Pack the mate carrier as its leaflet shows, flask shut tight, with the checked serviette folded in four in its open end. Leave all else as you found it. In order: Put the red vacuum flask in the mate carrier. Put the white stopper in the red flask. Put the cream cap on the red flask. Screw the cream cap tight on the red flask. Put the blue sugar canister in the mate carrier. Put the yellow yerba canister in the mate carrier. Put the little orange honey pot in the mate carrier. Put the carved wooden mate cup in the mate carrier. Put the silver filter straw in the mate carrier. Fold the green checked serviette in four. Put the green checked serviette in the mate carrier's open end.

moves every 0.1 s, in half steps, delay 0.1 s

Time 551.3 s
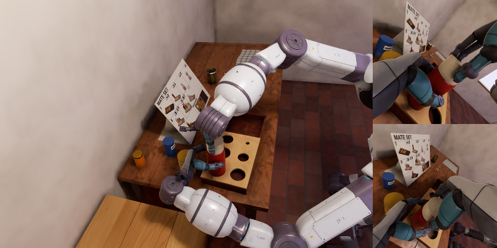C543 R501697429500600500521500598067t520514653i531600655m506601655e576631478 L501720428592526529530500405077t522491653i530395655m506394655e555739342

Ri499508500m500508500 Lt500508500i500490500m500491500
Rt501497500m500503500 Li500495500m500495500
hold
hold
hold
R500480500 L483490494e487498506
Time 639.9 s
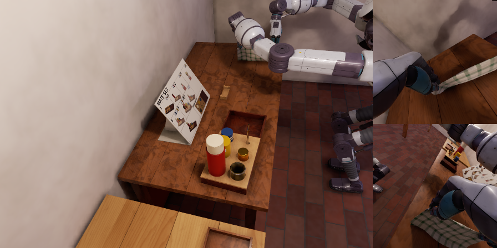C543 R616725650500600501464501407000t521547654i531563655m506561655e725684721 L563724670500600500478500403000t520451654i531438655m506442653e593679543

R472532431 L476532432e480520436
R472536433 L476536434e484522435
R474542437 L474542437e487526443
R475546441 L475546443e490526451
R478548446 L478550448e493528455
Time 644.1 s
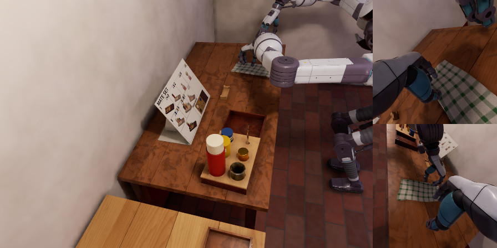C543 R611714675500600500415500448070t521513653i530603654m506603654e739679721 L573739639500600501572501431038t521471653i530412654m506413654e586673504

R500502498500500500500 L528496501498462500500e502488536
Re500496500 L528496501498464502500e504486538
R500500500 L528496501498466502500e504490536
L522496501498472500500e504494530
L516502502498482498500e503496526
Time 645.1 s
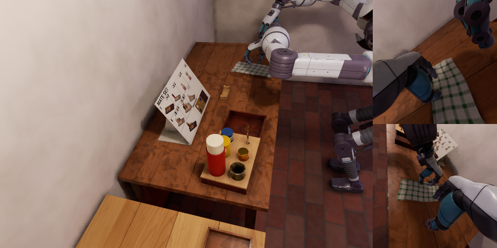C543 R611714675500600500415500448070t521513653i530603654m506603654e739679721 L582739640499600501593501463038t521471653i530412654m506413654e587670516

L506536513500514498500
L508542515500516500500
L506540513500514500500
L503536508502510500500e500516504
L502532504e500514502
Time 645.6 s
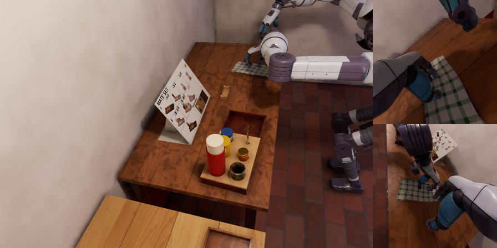C543 R611714675500600500415500448070t521513653i530603654m506603654e739679721 L583748643500600500588500452038t521471653i530412654m506413654e587676517

L502528500
L502518500500500500500
L500506500
hold
hold
L500504500
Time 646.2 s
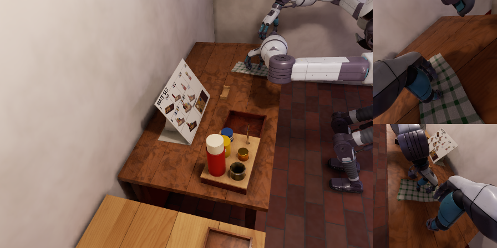C543 R611714675500600500415500448070t521513653i530603654m506603654e739679721 L584752643500600500587500451038t521471653i530413654m506413654e587678517

hold
L500506500i500501500
L500508500
Lt500497500i500503500m500503500
Lt500495500i500504500m500505500
Li500504500
Lt500495500i500504500m500505500
Lt500495500i500504500m500505500
Li500504500m500505500
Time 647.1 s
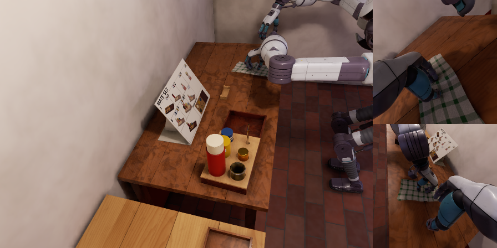C543 R611714675500600500415500448070t521513653i530603654m506603654e739679721 L584752643500600500587500451029t521468653i530418654m506419654e587678517

Lt500495500i500505500m500505500
Lt501495500i500505500m500505500
Lt501494500i500505500m500505500
L500506500t501494500i500505500m500505500
Lt500494500i500505500m500505500
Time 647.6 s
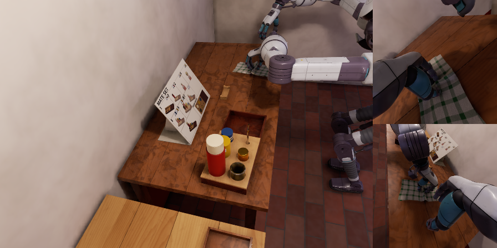C543 R611714675500600500415500448070t521513653i530603654m506603654e739679721 L584752643500600500587500451018t521463654i530424655m506426655e587678517

L498508500t500494500i500505500m500505500
Lt500493500i500505500m500505500
Lt500495499i500505500m500505500
Lt500499499i500506500m500506500
Li500506500m500506500
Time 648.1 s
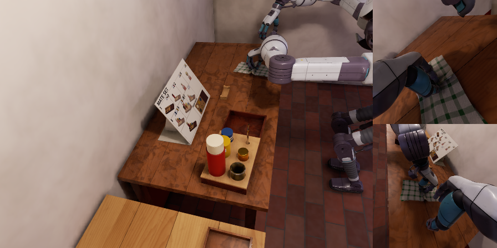C543 R611714675500600500415500448070t521513653i530603654m506603654e739679721 L584752643500600500587500451004t521457654i530431655m506433655e587678517

L500508500i500507499
Lt501491498i500505498m500502498
Lt502479494i499511495m501505497
L500500500t504469489i499517492m501508495
L498490500t504469488i499519491m501509496
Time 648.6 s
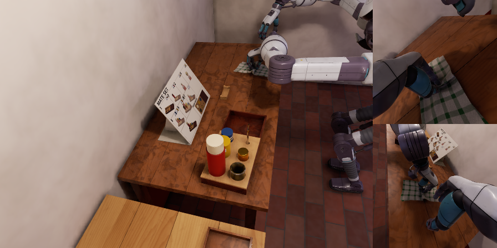C543 R611714675500600500415500448070t521513653i530603654m506603654e739679721 L584752643500600500587500451000t521454653i530437655m506439654e587678517

L500478500m500509495
L502464498t504471488
L502452500i500520491e502470498
L500452500
L500460502
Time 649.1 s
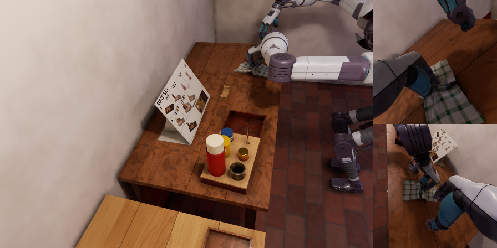C543 R611714675500600500415500448070t521513653i530603654m506603654e739679721 L584745643500600500587500451000t518452652i528437655m504439654e587675516

L500480500m502510495
hold
L500498500t505471488
hold
hold
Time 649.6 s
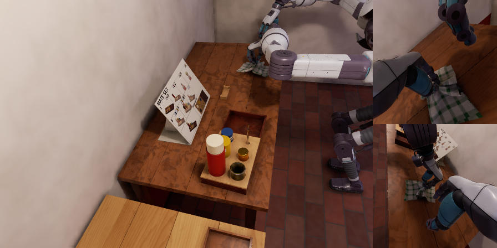C543 R611714675500600500415500448070t521513653i530603654m506603654e739678721 L584740643500600500587500451000t520451653i532438655m505440654e587672516

Li497520491
hold
hold
Li499521490m502510495
hold
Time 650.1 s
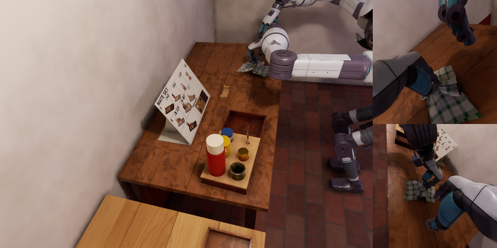C543 R611714675500600500415500448070t521513653i530603654m506603654e739678721 L584739643500600500587500451000t519451653i529437655m504440654e587672516

hold
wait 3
L498478500
L496454498e502472498
L486432484e502456480
L475424463
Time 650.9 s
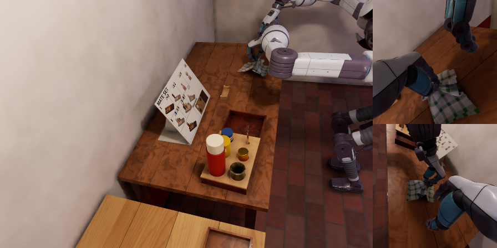C543 R611714675500600500415500448070t521513653i530603654m506603654e739679721 L583733643500600500587500451000t519451653i530437655m504440654e587669516

L458434438500498500500
L448456420e498484418
L443468410500498498500e501488409
L441470406500496500500e505490407
L441468406500496500500e509490406
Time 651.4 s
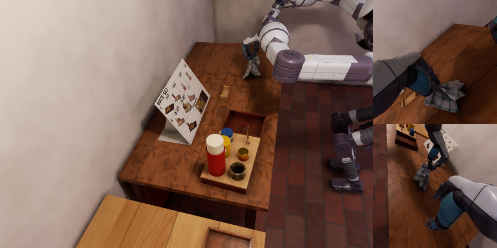C543 R611714675500600500415500448070t521513653i530603654m506603654e739680721 L571719624500600501588500453000t519451653i530437655m504440654e587662497

L443474406e512494412
L439470411500498500500e516490414
L437474411
L439480409498496498500
L441488408e519504425
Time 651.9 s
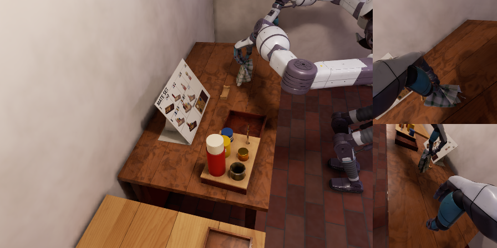C543 R611714675500600500415500448070t521513653i530603654m506603654e739678721 L555712599500600501589501455000t519451653i530437655m504440654e591660473

L439490409500498500500e522504429
L439492407500498500500e524508429
L438494405500496500500e526508428
L438496405e526508434
L436500405498496500500e527514438
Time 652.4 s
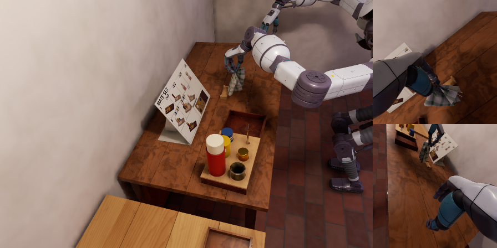C543 R611714675500600500415500448070t521513653i530603654m506603654e739679721 L539710574500600500590500457000t519451653i530437655m504440654e597662454

L436502405e526514445
L438508405500496500500e524514451
L439512407e525514453
L439510407500496502500e523516457
L438508405e522510463
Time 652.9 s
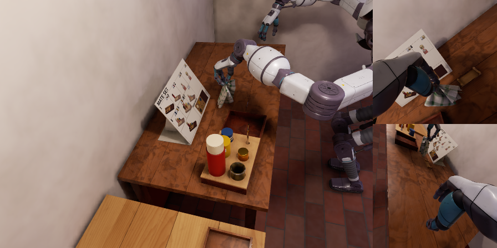C543 R611714675500600500415500448070t521513653i530603654m506603654e739679721 L522712549500600500591500460000t519451653i530437655m504440654e604666440

L439508407
L439510409500496500500
L441518412
L444516418e510512483
L456512437500498502500e509504487
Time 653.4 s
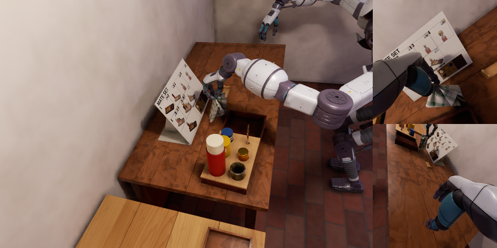C543 R611714675500600500415500448070t521513653i530603654m506603654e739679721 L506715525501600500593500462000t519451653i530437655m504440654e608670432

L471506455e503502494
L485498478
hold
hold
hold
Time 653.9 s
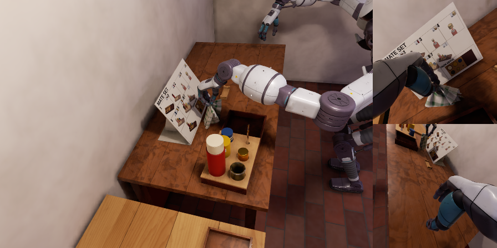C543 R611714675500600500415500448070t521513653i530603654m506603654e739679721 L501716517500600500593500463000t519451653i530437655m504440654e610671430

hold
hold
hold
hold
hold
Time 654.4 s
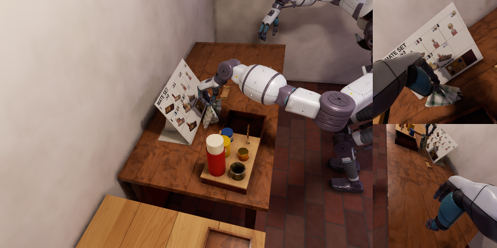C543 R611714675500600500415500448070t521513653i530603654m506603654e739679721 L501716517500600500593500463000t519451653i530437655m504440654e610671430

hold
hold
hold
hold
hold
hold
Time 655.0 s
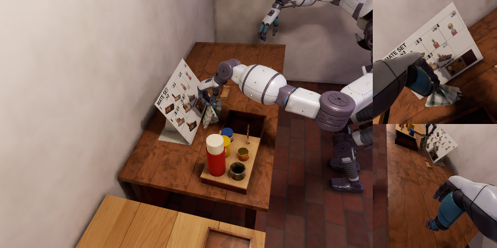C543 R611714675500600500415500448070t521513653i530603654m506603654e739679721 L501716517500600500593500463000t519451653i530437655m504440654e610671430

hold
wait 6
L515508492
L535516486
L550522478
L558524477
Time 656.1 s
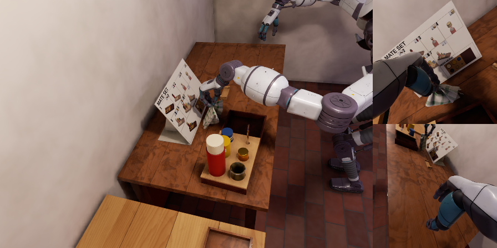C543 R611714675500600500415500448070t521513653i530603654m506603654e739679721 L504718515500600500593500463000t519451653i530437655m504440654e612672427

L560528477500500498500e539510455
L560532477e537506459
L560532477e539508459
L561534475e545512456
L561534475e542512461
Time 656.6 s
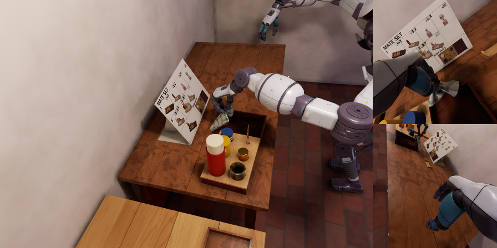C543 R611714675500600500415500448070t521513653i530603654m506603654e739679721 L520725509499600500593500463000t519451653i530437655m504440654e622675415

L557534475
L558538477
L554530479
L556532479
L554530479
